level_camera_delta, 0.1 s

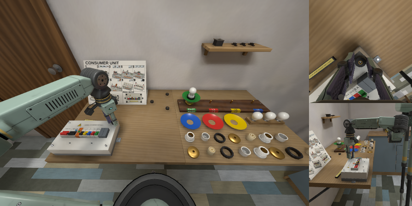R -215 430 337, 0 100 0, 72 0 -69, 28. Base. Head 0 42. Camera 515, 0 67 74, 100 0 0

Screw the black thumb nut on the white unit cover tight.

R500500500500500500472 B500500500
